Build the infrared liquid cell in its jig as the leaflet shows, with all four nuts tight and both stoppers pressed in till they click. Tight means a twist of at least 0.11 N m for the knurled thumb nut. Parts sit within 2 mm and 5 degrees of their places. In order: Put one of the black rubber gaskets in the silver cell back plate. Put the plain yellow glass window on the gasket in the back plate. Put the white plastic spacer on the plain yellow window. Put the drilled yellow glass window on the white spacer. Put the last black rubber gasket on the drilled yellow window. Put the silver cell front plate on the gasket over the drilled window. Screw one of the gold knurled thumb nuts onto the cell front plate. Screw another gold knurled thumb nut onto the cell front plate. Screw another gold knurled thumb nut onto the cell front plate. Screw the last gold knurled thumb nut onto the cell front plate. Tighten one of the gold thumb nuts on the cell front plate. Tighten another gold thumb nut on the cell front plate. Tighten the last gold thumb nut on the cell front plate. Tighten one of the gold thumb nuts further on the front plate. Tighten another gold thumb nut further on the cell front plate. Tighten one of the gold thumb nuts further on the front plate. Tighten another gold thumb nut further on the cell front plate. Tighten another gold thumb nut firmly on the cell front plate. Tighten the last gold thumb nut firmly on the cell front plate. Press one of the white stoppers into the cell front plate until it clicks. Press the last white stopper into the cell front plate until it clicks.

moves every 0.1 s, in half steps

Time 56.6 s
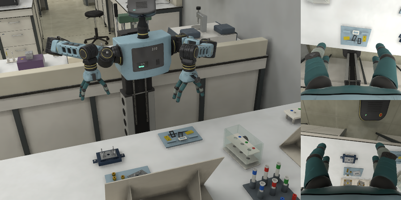C530 R422690605500600500592500539112t519434631i519566631m481566631r481434631e368644658 L538688588500600500408500461112t519566631i519434631m481434631r481566631e570655655

R502498504 L502498504
L506500510
L512500520e520492510
L527502543e551482533
L544506567e577478552
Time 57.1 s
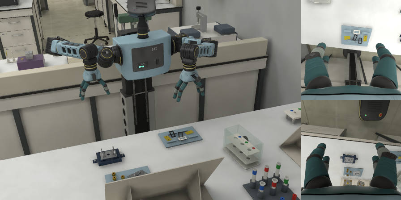C530 R422690605500600500592500539112t519434631i519566631m481566631r481434631e368644658 L539688590500600500408500461112t519566631i519434631m481434631r481566631e573654656

L564510598
L579512622
L589514638
L595516646
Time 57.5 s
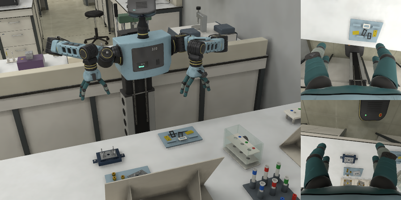C530 R422690605500600500592500539112t519434631i519566631m481566631r481434631e368644658 L550690607500600499408500461112t519566631i519434631m481434631r481566631e590654670

R500500502 L597518650
L596518652
L596516652
L596516652
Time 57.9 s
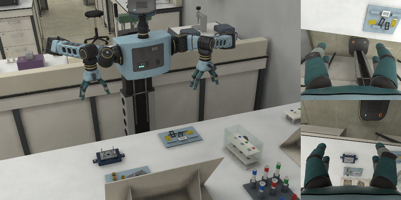C530 R422690605500600500592500539112t519434631i519566631m481566631r481434631e368644658 L565693630500600498408499461112t519566631i519434631m481434631r481566631e605658693

L597516650
L595516650
L595516650
L595516648
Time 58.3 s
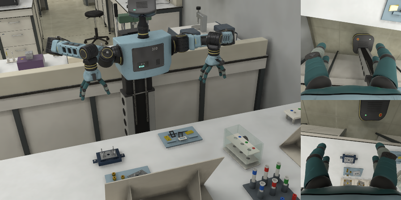C530 R422690605500600500592500539112t519434631i519566631m481566631r481434631e368644658 L580696653500600499408499461112t519566631i519434631m481434631r481566631e609662721

L589516642
L581516630
L569514612
L558514593
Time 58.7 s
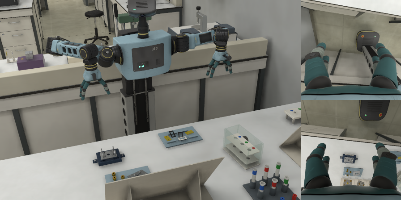C530 R423690605500600500592500539112t519434631i519566631m481566631r481434631e368645658 L593698674500600499408499461112t519566631i519434631m481434631r481566631e602665747

L544510571
L531508551
L517506530
hold
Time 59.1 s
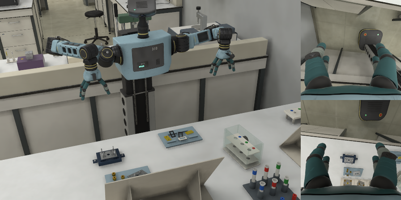C530 R422690605500600500592500539112t519434631i519566631m481566631r481434631e368645658 L599700683500600500408500461112t519566631i519434631m481434631r481566631e596666757

hold
hold
L500498502
R500500502500498500500
R502502502500488500500
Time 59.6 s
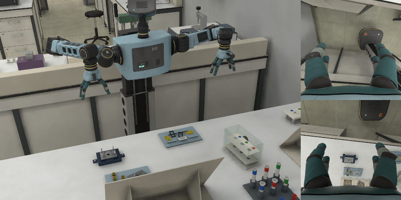C530 R422690605500600500592500539112t519434631i519566631m481566631r481434631e368645658 L599700684500600500408500461112t519566631i519434631m481434631r481566631e596666757

R506508500500470498500
R514514498502448496500e497530474
R522522495502424494500e495546462
R530528493502400492500e499558448 Le502508500
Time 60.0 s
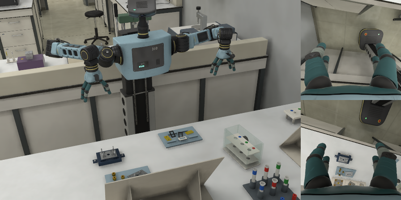C530 R424692605501600501581498559112t519434631i519566631m481566631r481434631e367648655 L599700684500600500408500461112t519566631i519434631m481434631r481566631e596666757

R540534493502380492500e503564438
R550536493500362492500e510570430
R562536493498346492500
R570534496496336492500
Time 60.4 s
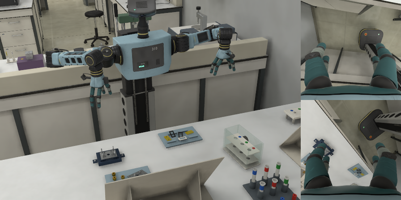C530 R432697603504600504522495597112t519434631i519566631m481566631r481434631e369659644 L599700684500600500408500461112t519566631i519434631m481434631r481566631e596667757

R576530496494328492500
R578526500494328492500e548562413
R580522502492332494500e554552419
R578516504490342496500e556540427
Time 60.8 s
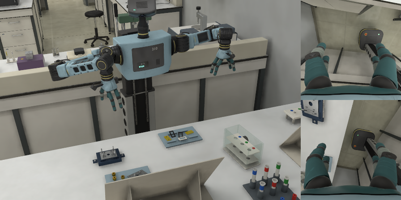C530 R444702603503600505435498576112t519434631i519566631m481566631r481434631e376670630 L599700684500600500408500461112t519566631i519434631m481434631r481566631e596667757

R572512506490356498500e558536433
R564508507490374500500e555526443
R552504507492396502500e549518453
R540502507494420502500
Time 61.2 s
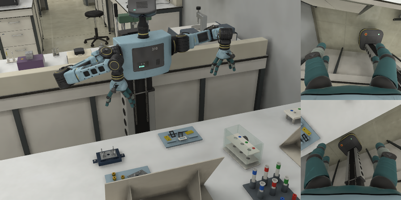C530 R455704603501600502401500512112t519434631i519566631m481566631r481434631e385675620 L599700684500600500408500461112t519566631i519434631m481434631r481566631e596667757

R524500507496448500500
R512500504498472500500
hold
hold
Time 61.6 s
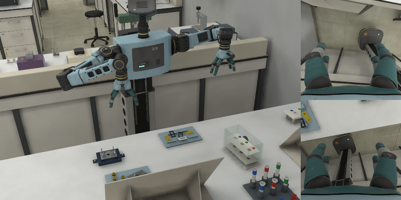C530 R458704604500600500401500489112t519434631i519566631m481566631r481434631e388675618 L599700684500600500408500461112t519566631i519434631m481434631r481566631e596667757

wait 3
R498500502
hold
R496500504
hold
hold
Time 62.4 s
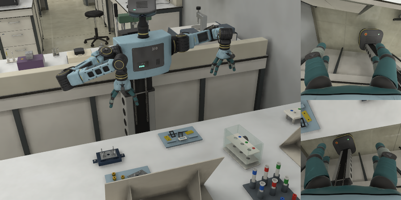C530 R458704604500600500401500489112t519434631i519566631m481566631r481434631e388675618 L599700684500600500408500461112t519566631i519434631m481434631r481566631e596667757

R498498502
hold
hold
B501501505
B503504519
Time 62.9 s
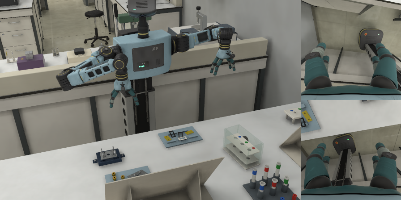C530 R459704604500600500401500488112t519434631i519566631m481566631r481434631e388675617 L600700685500600500408500460112t519566631i519434631m481434631r481566631e596667757

B506507537
B508510552
B509512558
B508512555
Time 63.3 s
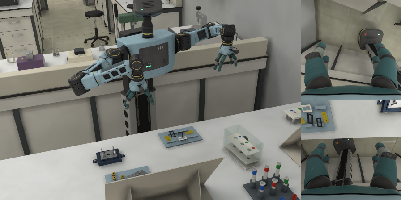C530 R481704600500600500404500473112t519434631i519566631m481566631r481434631e406675605 L608700702500600500415500447112t519566631i519434631m481434631r481566631e593667771

B507509544
B504505526
hold
hold
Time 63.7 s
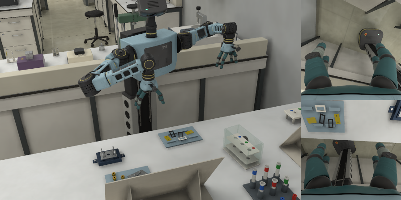C530 R490704601500600500406500467112t519434631i519566631m481566631r481434631e418675598 L610700710500600500419500442112t519566631i519434631m481434631r481566631e590667780

hold
hold
hold
hold
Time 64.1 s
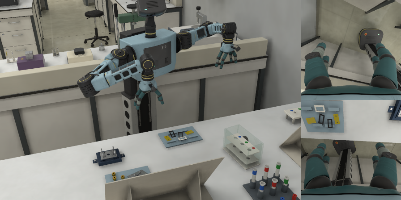C530 R490704600500600500406500467112t519434631i519566631m481566631r481434631e418675598 L610700710500600500419500442112t519566631i519434631m481434631r481566631e590667780

hold
hold
hold
hold
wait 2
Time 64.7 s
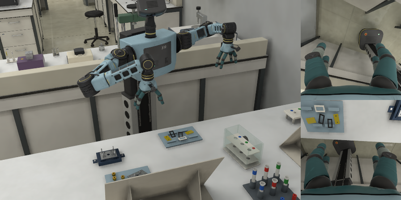C530 R490704600500600500406500467112t519434631i519566631m481566631r481434631e418675598 L610700710500600500419500442112t519566631i519434631m481434631r481566631e590667780

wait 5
R503506503502500500500t500502500i500498500m500499500r500502500
R511518507504500501500t500506502i500490503m500490503r500510503e507500496
R524536510508500502500t500504500i500496500m500496500r500504500e521500491
R537556516512500503500t500511499i500489499m500489499r500511499e530508487
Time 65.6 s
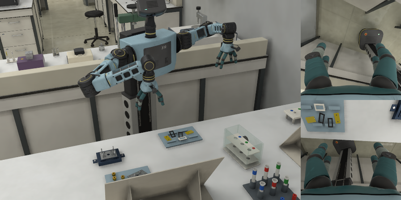C530 R491706601499600502406500467106t519438632i519560633m481560633r481440633e419676598 L610700710500600500419500442112t519566631i519434631m481434631r481566631e590667780

R553578520516500504500t500509499
R564594524517500506500t500510499i500491499m500491499r500509499
R571604528519500507500t500511499i500489500m500489500r500511500
R573608529521500505500t500512494i500488494m500488495r500512494
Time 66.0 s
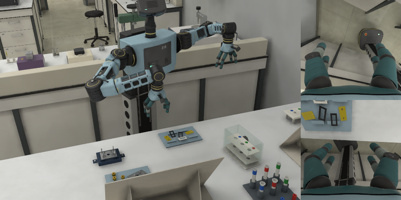C530 R500719604495599512406499467084t519451631i519551631m481551631r481449631e429681595 L610700710500600500419500442112t519566631i519434631m481434631r481566631e590667780

R571600528519500505500t500513488i500488490m500488491r500512490
R565586527516500504500t500517483i500484484m500485485r500516484
R556568524512500503500t500514485i500485484m500485484r500515484
R548550520508500500500t500510490i500488488m500488487r500512488
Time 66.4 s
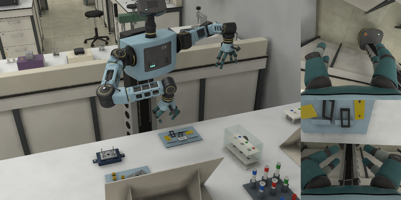C530 R511734609491597521406499467046t519470615i519533618m481533619r481467618e440689595 L610700710500600500419500442112t519566631i519434631m481434631r481566631e590667780

R535534515506500500500t500508494i500491491m500491490r500508491
R524522510t500509497i500492495m500492494r500508495
R513512507t500503498i500492497m500491497r500508497
Rt500504500i500497499m500497499r500503499
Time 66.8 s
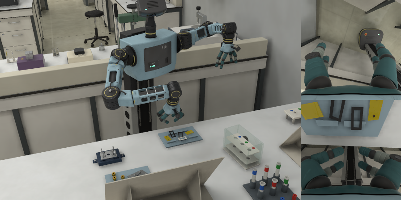C530 R516739611491597524406500467027t519480609i519522609m481523609r481477610e445692595 L610700710500600500419500442112t519566631i519434631m481434631r481566631e590667780

Rt500502499i500497498m500497498r500503498
Rt500506497i500493496m500494496r500506496
Rt500501500i500499500m500499500r500501500
Rt500503499i500495498m500495498r500505498
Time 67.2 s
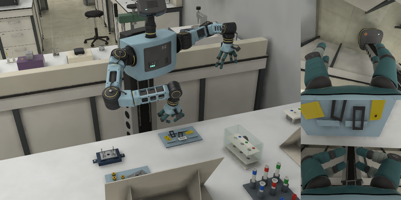C530 R517739611491597524406500467018t519483607i519517607m481518607r481482607e445692595 L610700710500600500419500442112t519566631i519434631m481434631r481566631e590667780

R498500500t500498502i500501502m500501502r500499502
R497510497
R495524495500502500500i500502502
R494540492
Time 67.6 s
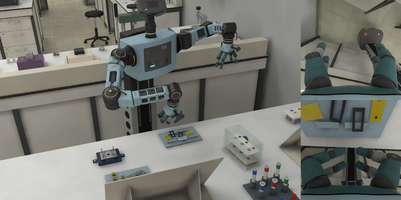C530 R517741611492597524405500467020t519482609i519518609m481518609r481482609e445692595 L610700710500600500419500442112t519566631i519434631m481434631r481566631e590667780

R494548492
R493546494
R495536497
R496522499
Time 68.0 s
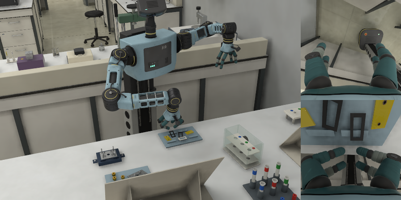C530 R516748609491597524405500468021t519481609i519518609m481519609r481481609e444694596 L610700710500600500419500442112t519566631i519434631m481434631r481566631e590667780

R498510501
hold
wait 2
R498500501
R498504500
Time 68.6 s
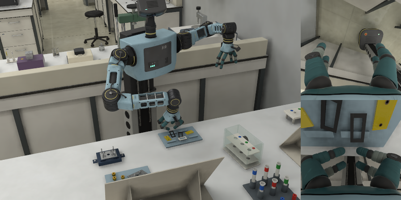C530 R516749610492597524405500468021t519481609i519518609m481519609r481481609e444695596 L610700710500600500419500442112t519566631i519434631m481434631r481566631e590667780

R498506500
R498508501
R498508501
R498508501
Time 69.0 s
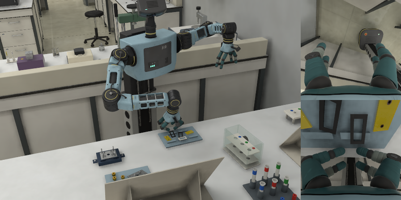C530 R516750610492597524405500468021t519481609i519518609m481519609r481481609e444695596 L610700710500600500419500442112t519566631i519434631m481434631r481566631e590667780

R498508501
R498506501
R498506501
R498508500
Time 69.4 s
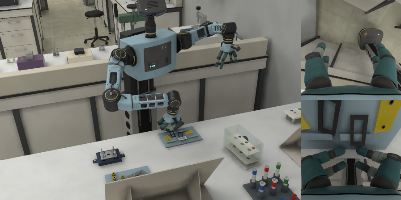C530 R516751610492597524405500468021t519482609i519518609m481519609r481481609e444695597 L610700710500600500419500442112t519566631i519434631m481434631r481566631e590667780

R498510500
R498498500
hold
R498498500
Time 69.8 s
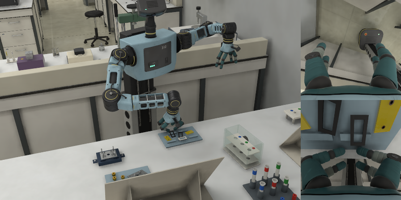C530 R516751609492597524405500468021t519482609i519518609m481519609r481481609e444696597 L610700710500600500419500442112t519566631i519434631m481434631r481566631e590667780

hold
hold
hold
R498488501
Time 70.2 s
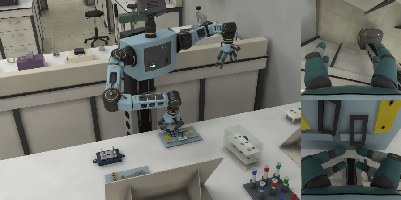C530 R516751609492597524405500468021t519481609i519518609m481519609r481481609e444695597 L610700710500600500419500442112t519566631i519434631m481434631r481566631e590667780

R496474499502500500500
R496454491510500502500
R497442481519500505500t500501500i500499500m500499500r500501500
R496438468533500508500
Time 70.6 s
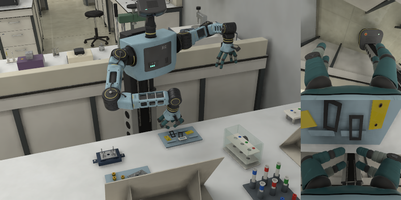C530 R516744608490595530405500468020t519482609i519518609m481518609r481482609e445694596 L610700710500600500419500442112t519566631i519434631m481434631r481566631e590667780

R496446460541500510500e530478489
R498458460539500510500e532476489
R498470468529500507500e527478490
R497482481517502504500
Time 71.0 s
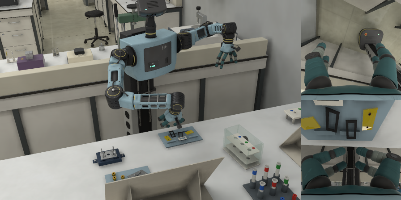C530 R516737602486587548405502468019t519482609i519518609m481518609r481482609e449690594 L610700710500600500419500442112t519566631i519434631m481434631r481566631e590667780

hold
hold
hold
hold
R498508501
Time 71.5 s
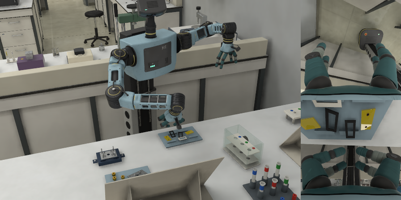C530 R516737602485585550405502469019t519482609i519518609m481518609r481482609e450689594 L610700710500600500419500442112t519566631i519434631m481434631r481566631e590667780

R498518501
R498532501498500501500
R498542501
R498542501
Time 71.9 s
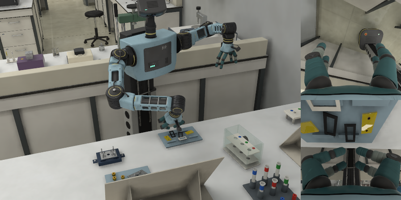C530 R516741602485586549405501469019t519482609i519518609m481518609r481482609e450691594 L610700710500600500419500442112t519566631i519434631m481434631r481566631e590667780

R498538501
R498530501
R498522501
R498514501
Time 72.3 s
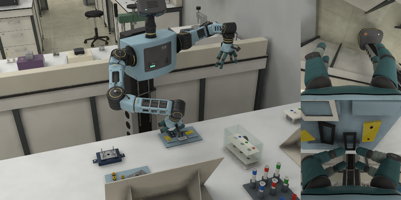C530 R516746602485586549405501469019t519482609i519518609m481518609r481482609e451693595 L610700710500600500419500442112t519566631i519434631m481434631r481566631e590667780

hold
hold
hold
Rt500505500i500495500m500495500r500505500
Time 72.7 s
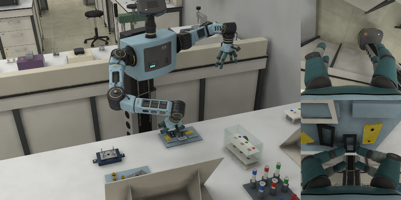C530 R516747602485586549405501469019t519482609i519518609m481518609r481482609e451693595 L610700710500600500419500442112t519566631i519434631m481434631r481566631e590667780

hold
Rt500505500i500495500
Rt500501500i500499500m500499500r500501500
Rt500502498i500496497m500498498r500502498
Rt500504497i500494496m500496497r500504497
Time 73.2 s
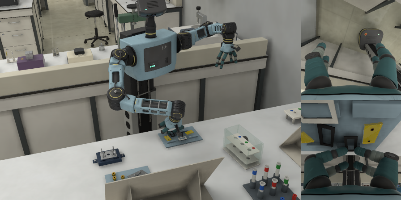C530 R516747602485586549405501469012t519486609i519514609m481513608r481487608e451693595 L610700710500600500419500442112t519566631i519434631m481434631r481566631e590667780

Rt500504496i500493495m500495496r500505496
Rt500505497
Rm500497499r500503499
hold
Ri500492495
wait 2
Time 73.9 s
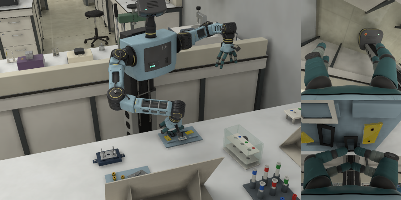C530 R516747602485586549405501469012t519486609i519514609m481508605r481492605e451693595 L610700710500600500419500442112t519566631i519434631m481434631r481566631e590667780

R498488501
R496472499500502500500
R480450491498508500500
R460434480496516499500
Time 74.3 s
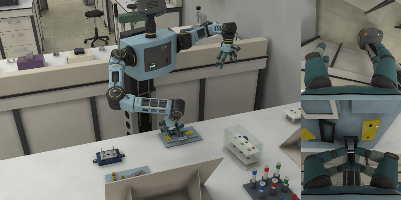C530 R515744602485586549405501470012t519486609i519514609m481508605r481492605e449692595 L610700710500600500419500442112t519566631i519434631m481434631r481566631e590667780

R431430464494532499500
R409438452492548498500
R391458442487566501500
R383478433483580502500
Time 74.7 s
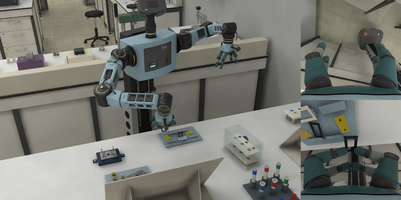C530 R504734595497588547400501492012t519486609i519514609m481508605r481492605e433686595 L610700710500600500419500442112t519566631i519434631m481434631r481566631e590667780

R377492430483590504500
R376498426482594506500
R375500423481596510500
R376502421483596512500
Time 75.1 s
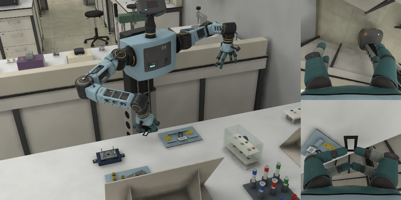C530 R485733582516593534409500541012t519486609i519514609m481508605r481492605e411678603 L610700710500600500419500442112t519566631i519434631m481434631r481566631e590667780

R374502421484596515500
R374502421486594515500
R377504422488588515500
R386504428490578516500
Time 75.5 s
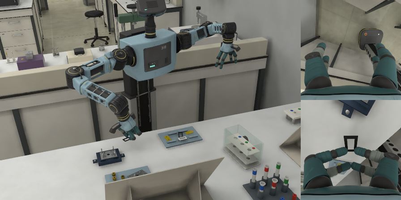C530 R466734569522596516442499581012t519486609i519514609m481508605r481492605e399669612 L610700710500600500419500442112t519566631i519434631m481434631r481566631e590667780

R402508438492562515500
R418508450495546511500
R440508466496530507500
R458506477497518503500
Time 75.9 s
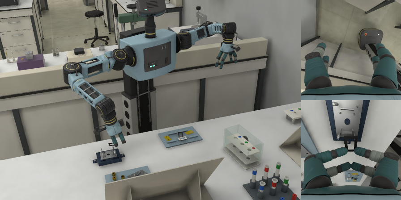C530 R452736560519598507468499595012t519486609i519514609m481508605r481492605e396666616 L610700709500600500419500442112t519566631i519434631m481434631r481566631e590667780

hold
R489502495500504502500
hold
hold
